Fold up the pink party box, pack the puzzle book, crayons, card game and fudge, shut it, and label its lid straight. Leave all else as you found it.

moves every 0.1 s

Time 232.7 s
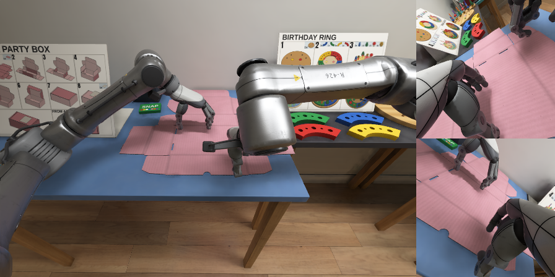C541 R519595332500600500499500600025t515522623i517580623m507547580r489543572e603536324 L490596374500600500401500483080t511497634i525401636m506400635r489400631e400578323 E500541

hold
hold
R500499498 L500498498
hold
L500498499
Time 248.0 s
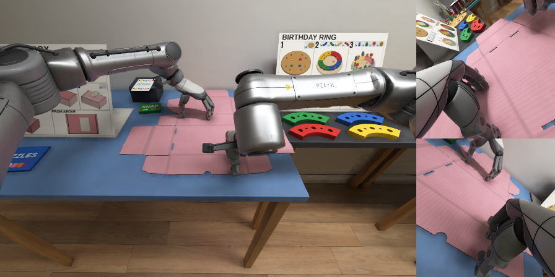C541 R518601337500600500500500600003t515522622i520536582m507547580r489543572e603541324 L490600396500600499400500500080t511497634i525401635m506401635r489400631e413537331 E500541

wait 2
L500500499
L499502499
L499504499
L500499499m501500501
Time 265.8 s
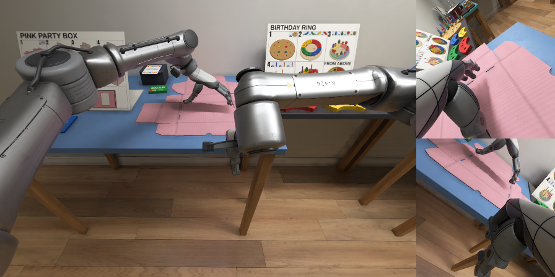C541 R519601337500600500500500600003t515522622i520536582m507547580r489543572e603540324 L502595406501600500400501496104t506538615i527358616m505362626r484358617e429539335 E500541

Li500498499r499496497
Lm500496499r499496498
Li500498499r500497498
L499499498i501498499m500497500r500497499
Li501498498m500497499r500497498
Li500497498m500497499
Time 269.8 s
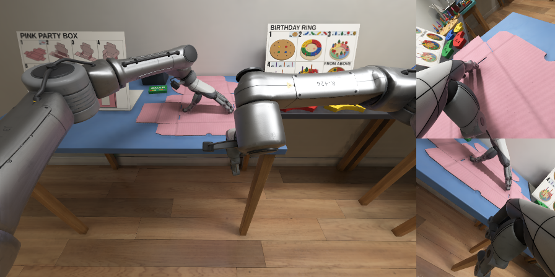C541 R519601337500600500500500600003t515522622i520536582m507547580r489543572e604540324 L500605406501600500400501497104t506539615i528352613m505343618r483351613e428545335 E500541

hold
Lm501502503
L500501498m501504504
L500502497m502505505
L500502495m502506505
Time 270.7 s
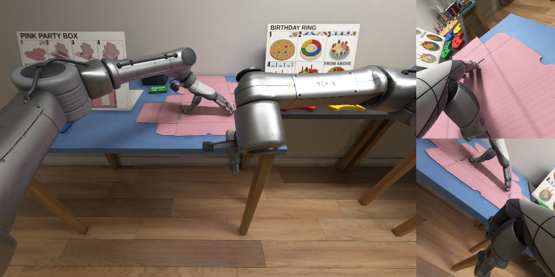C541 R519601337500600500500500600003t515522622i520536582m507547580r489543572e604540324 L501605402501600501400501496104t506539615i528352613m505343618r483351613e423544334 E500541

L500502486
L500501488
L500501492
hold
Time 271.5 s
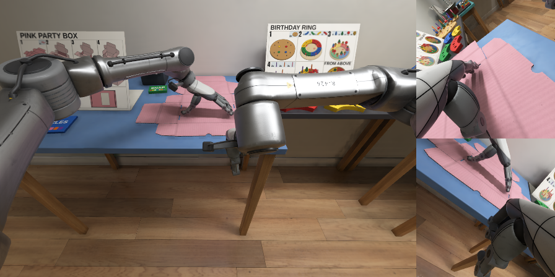C541 R519601337500600500500500600003t515522622i520536582m507547580r489543572e604540324 L500601398501600500400501496104t506539615i528352613m507346621r483351613e419541333 E500541

L488481503500490501500
L503504497500503500500
Lt500501499m500499499
hold
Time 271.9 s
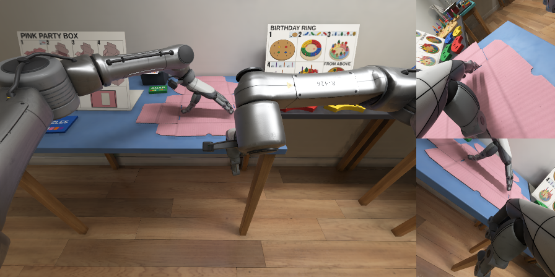C541 R519601337500600500500500600003t515522622i520536582m507547580r489543572e604540324 L500601398500600500400500496104t506537616i528352613m505344619r483351613e419541333 E500541

hold
hold
hold
Lt500497503i497506506m499514509r500504503
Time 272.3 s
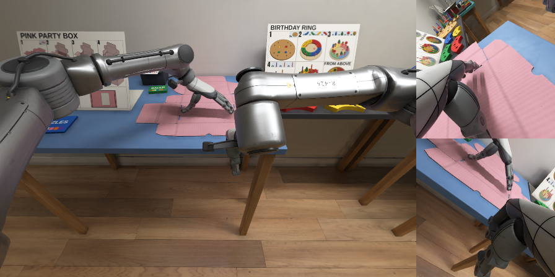C541 R519601337500600500500500600003t515522622i520536582m507547580r489543572e604540324 L500601398500600500400500496104t506537616i528352613m505344619r483351613e419541333 E500541

L500499499t501489510i493518514m499561516r501530515
Lt502481513i491526517m500599487r504583506
Lt502479512i492527514m502586458r506597465
Lt502484507i496519508m505546449r505566446
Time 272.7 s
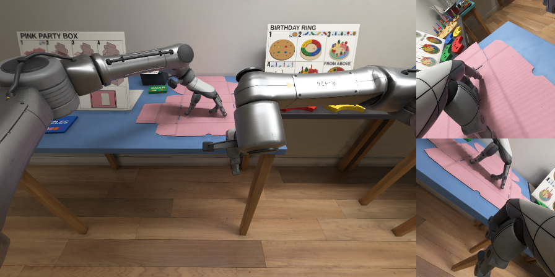C541 R519601337500600500500500600003t515522622i520536582m507547580r489543572e603540324 L500600398500600500400500496093t508520629i518378631m505443610r487436617e419541333 E500541

Lt501490504m503510471r502521460
Lm500501490r501502487
Lm500500497r500500494
Lt500498501r500500495
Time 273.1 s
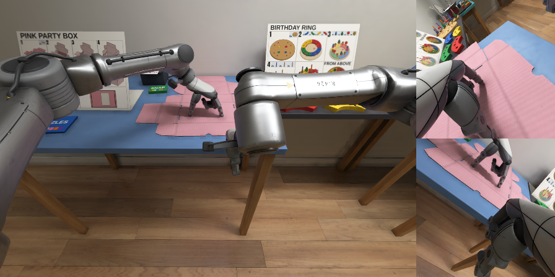C541 R519601337500600500500500600003t515522622i520536582m507547580r489543572e604540324 L500600398500600500400500496075t509511633i517387634m507453581r489457575e419541333 E500541

Li499502501
hold
hold
Li500502500
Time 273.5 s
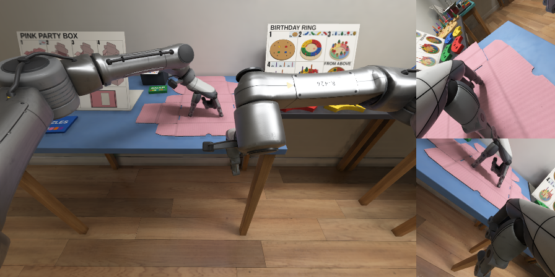C541 R519601337500600500500500600003t515522622i520536582m507547580r489543572e604540324 L500600398500600500400500496074t509510633i516388634m507453581r489457572e419541333 E500541

R500496500t501506500i502516529 L499495499
R501487500t500502500i497539541 L497484500i500502500
R502479501t500497500i496542533 L494476501500498500500i500500501
R503475504t498492501i495527512 L492479502500495500500t500501500i500498500e498488498
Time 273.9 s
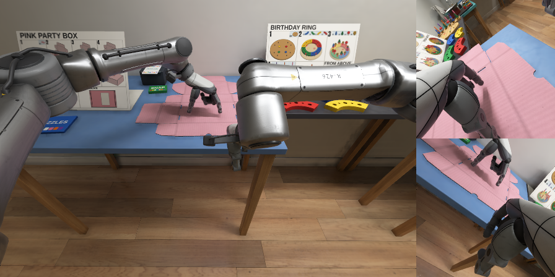C541 R519596337500600500500500600018t515524622i519569622m507547580r489543572e604537323 L498595399500600500400500495072t509509633i516390634m507453581r489457572e418539332 E500541

R506478508t498490505i497518507 L489487502499492500500e495490497
R511484514t498488508i499511508 L486493504499490500500
R514489519499500500500t497486509i499514510 L485497504500489501500
R514493522t498490506 L484498503500488501500
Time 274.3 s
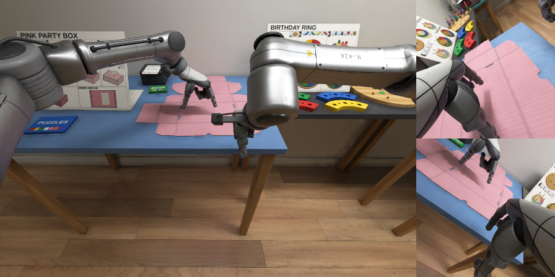C541 R523589343500600499500501600043t512509631i516590632m507547580r489543572e610534319 L493591401500600499402500481074t509510633i516388634m507453581r489457572e414534330 E500541

R514495522499500500500t498492503i500509504 L483499503499488501500
R515496523499500500500t499493501i500511501 L482498504499487501500
R517496524t498490500i500511501 L482498504500487501500
R518495526499500500500t498490500i500512499 L481497504500487501500e491491494
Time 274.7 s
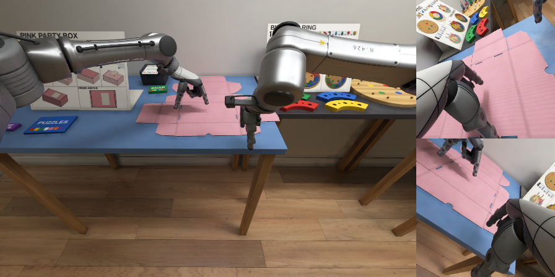C541 R530587354500600497500503600062t510498634i516605636m507547580r489543572e616534315 L485591403499600498408498462074t509510633i516388634m507453581r489457572e408531328 E500541

R518495528t499492499 L481498504499486500500e492490494
R519495529i500504499 L480498505499486500500
R519496529500500500500 L480498505500486501500
R518496528499500500500 L480498504499485502500
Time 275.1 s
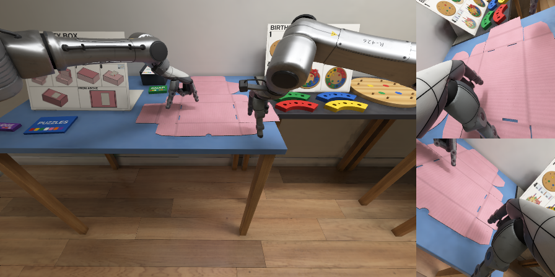C541 R538585366500600495500505600073t509490633i516612634m507547580r489543572e620535312 L477591405499600496418497443074t509510633i516388634m507453581r489457572e404526325 E500541

R516497528 L480497504499485501500
R513499530500500500500 L481498504500485501500
R511501530499500500500 L481499504500485501500
R511503531 L480498505499485501500e500491496
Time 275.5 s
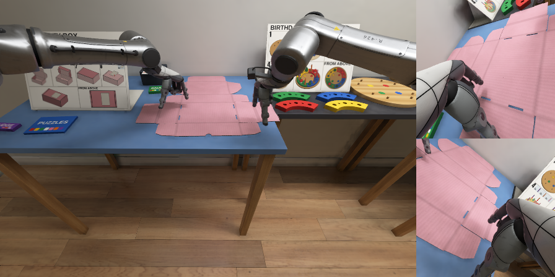C541 R545585380500600493499507600073t509490633i516612634m507547580r489543572e619537313 L468590408498600494433495426074t509510633i516388634m507453581r489457572e400522322 E500541

R511503531 L481498504499486501500
R510502530500500500500 L482497504500486502500
R510501529 L482497504500486502500
R510502528500500500500 L482497504499487501500
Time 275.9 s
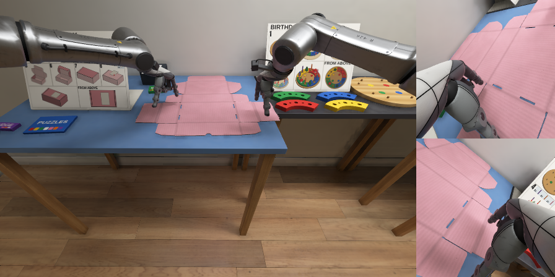C541 R550586393500600491499509600073t509490633i516612634m507547580r489543572e616539316 L460589410498600493451493413074t509510633i516388634m507453581r489457572e400518320 E500541

R509503527 L482498503499487501500
R508503526500501500500 L482499503499487501500
R508503525 L483499503500488501500
R509504524500500500500 L484499503500489501500
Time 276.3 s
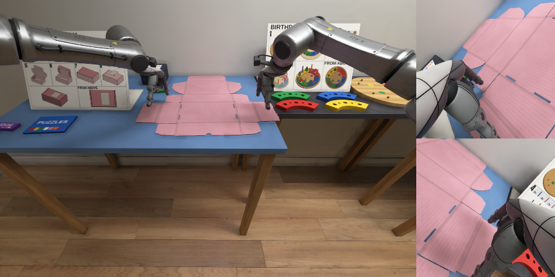C541 R554588405500599490500510599073t509490633i516612634m507547580r489543572e611542319 L452589412499600491468491406074t509510633i516388634m507453581r489457572e399516318 E500541

R508506522 L485500503500490501500e504498502
R506509520 L485504504500491501500
R504513516 L485510505500493501500
R502518510 L485518505499496501500
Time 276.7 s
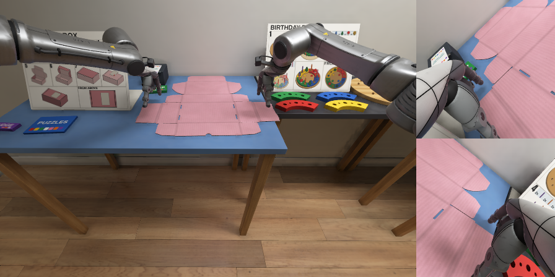C541 R557592414500599489499511599073t509490633i516612634m507547580r489543572e606545323 L446591415499600490482490402074t509510633i516388634m507453581r489457572e399516318 E500541

R501517505 L488518503
R500510501 L494510501
L499502499501500500500
hold
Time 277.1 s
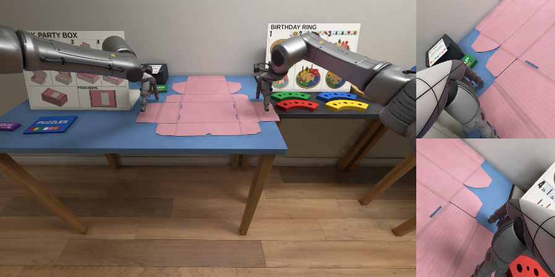C541 R558597416500599490500510599073t509490633i516612634m507547580r489543572e606547323 L443597416499599490483489402074t509510633i516388634m507453581r489457572e398519319 E500541

R500498499500500500500
hold
hold
hold
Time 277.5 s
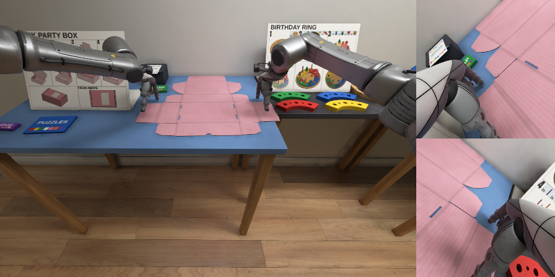C541 R558597416500599490500510599073t509490633i516612634m507547580r489543572e606547323 L443597416499599490483490402074t509510633i516388634m507453581r489457572e398519319 E500541

hold
L500498499
hold
hold
R499500498 L502500498
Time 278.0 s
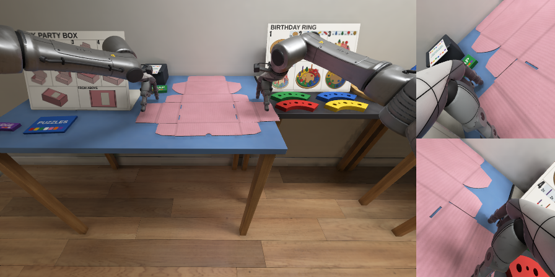C541 R558597416500599490500510599073t509490633i516612634m507547580r489543572e606547323 L443597416499599490483490402074t509510633i516388634m507453581r489457572e398519319 E500541

R499502497 L503502497
R499503496 L502502497
R499503496 L501502497
hold
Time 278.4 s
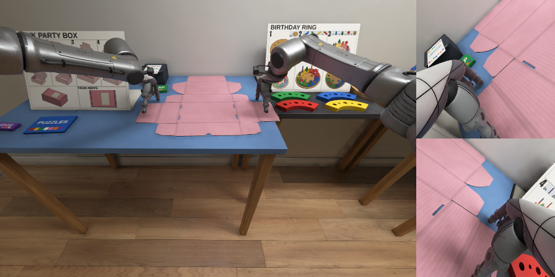C541 R557598415500599490500510599073t509490633i516612634m507547580r489543572e606548323 L444598415499599490483490402074t509510633i516388634m507453581r489457572e398519319 E500541

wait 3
R500500499 L500500499
hold
L500500498
R500500498 L500500498
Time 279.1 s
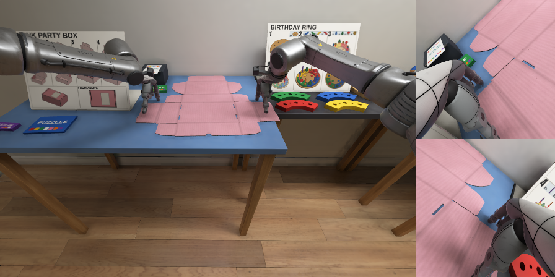C541 R557599415500599490500510599073t509490633i516612634m507547580r489543572e606548323 L444598415499599490483490402074t509510633i516388634m507453581r489457572e398520319 E500541

hold
R500500498 L500500498
R500500497 L500500497
R500500495 L500500495
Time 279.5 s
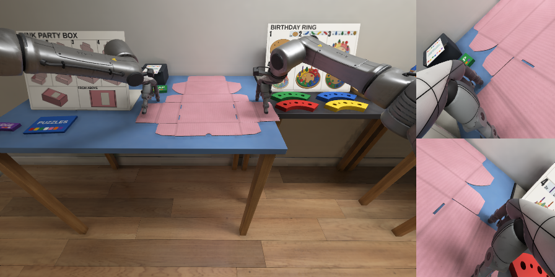C541 R557599414500599490500510599073t509490633i516612634m507547580r489543572e607548323 L444599415499599490483490402074t509510633i516388634m507453581r489457572e398520319 E500541

R500500494 L500500495
R500500494 L500500494
R500500494 L500500494
R500499493 L500500493
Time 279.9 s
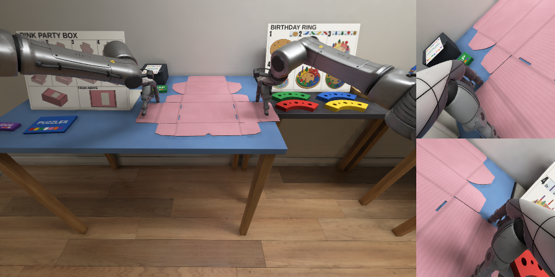C541 R557600412500599490500510599074t509490633i516613634m507547580r489543572e609548322 L444599413499599490483490402074t509510633i516388634m507453581r489457572e396519318 E500541

R500499491 L500500492
R500500490 L500500490
R500500488 L500500489
R500500487i501498501 L499500487
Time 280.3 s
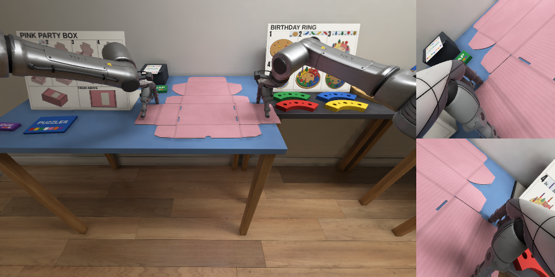C541 R557600409500600490500510600074t509490633i516614634m507547580r489543572e612548320 L444599409499600490483490402074t509510633i516387634m507453581r489457572e394518316 E500541

R500499485 L500500485i501501501
R500499484 L500500484
R501499482i500497501 L500500483i501503501
R500499482 L500499483
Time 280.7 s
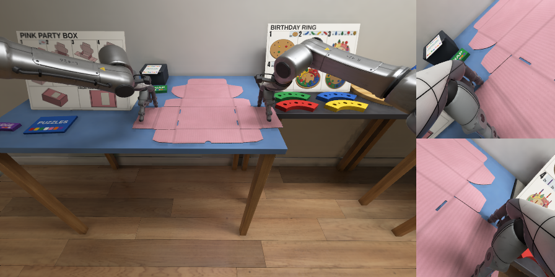C541 R557600402500600490500510600073t509490633i517613634m507547580r489543572e616547317 L443599403499600490483490402073t509510633i517389635m507453581r489457572e390517313 E500541

R500498482 L500499483
R500499482 L500500482
R501499482 L500499482i500497499
R500499481i500499500 L500499482
